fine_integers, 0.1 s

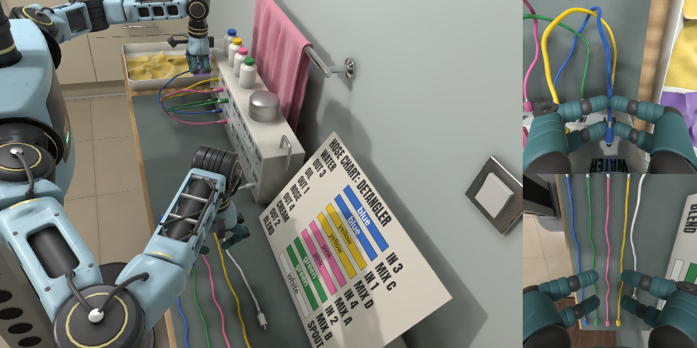R 362 -261 907, 0 0 -100, 100 0 0, 24, tips 19 -20 109, 19 20 109, -19 20 109, -19 -20 109. L 490 406 903, -2 -1 -100, 2 100 -1, 0, tips 19 7 110, 19 -8 110, -19 -12 109, -19 12 109. Base. Camera 224 -723 1590, 31 65 -69, 93 -34 10
36244,-26085,90721,22207,22188,-4,2404,1856,-1998,10898,1857,2026,10933,-1857,2026,10891,-1857,-2028,10932,49008,40580,90267,-239,-31243,98,0,1857,667,10974,1857,-797,10956,-1857,-1193,10858,-1857,1167,10900,0,0,0

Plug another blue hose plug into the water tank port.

36248,-26081,90719,22212,22190,-3,2402,1856,-2037,10897,1857,2083,10880,-1857,2063,10882,-1857,-2091,10856,49321,40527,90199,-239,-31246,73,0,1857,180,10592,1857,-53,10474,-1857,-651,10500,-1857,521,10448,8,1,0
